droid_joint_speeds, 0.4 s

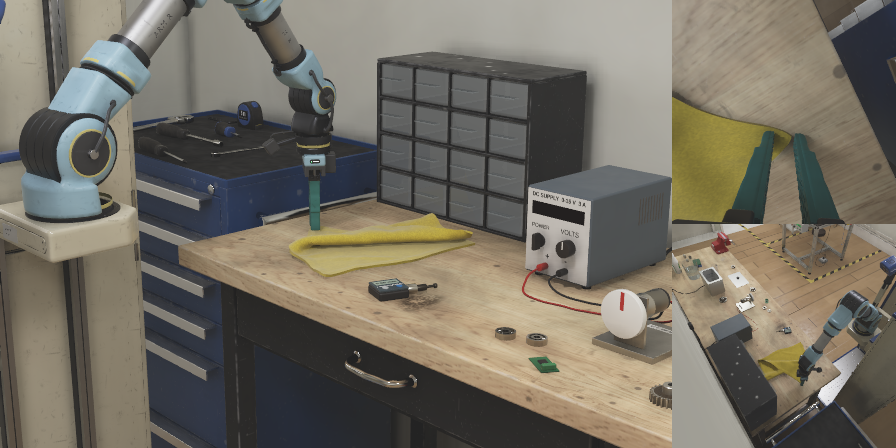R joints -5 40 0 105 0 35 40, 684 -90 915, 0 0 -100, 59 81 0, 21. Torso joints 723. Camera -634 -1681 1501, 63 73 -28, 76 -65 -1

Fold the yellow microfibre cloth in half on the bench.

[-0.01, 0.00, 0.00, -0.01, 0.00, 0.01, 0.01, 0.84, 0.000]
